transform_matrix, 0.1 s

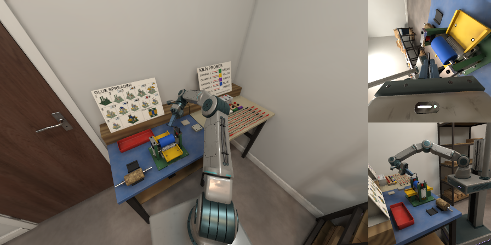R 572 11 1018, -60 63 -49, 36 -33 -87, 4. Base. Camera 3 122 1544, 71 -25 -66, -33 -94 0
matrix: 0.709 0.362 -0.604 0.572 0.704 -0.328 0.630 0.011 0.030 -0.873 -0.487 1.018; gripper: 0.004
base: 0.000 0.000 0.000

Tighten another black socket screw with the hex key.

matrix: 0.803 0.322 -0.502 0.578 0.595 -0.372 0.712 0.003 0.042 -0.871 -0.490 1.018; gripper: 0.000
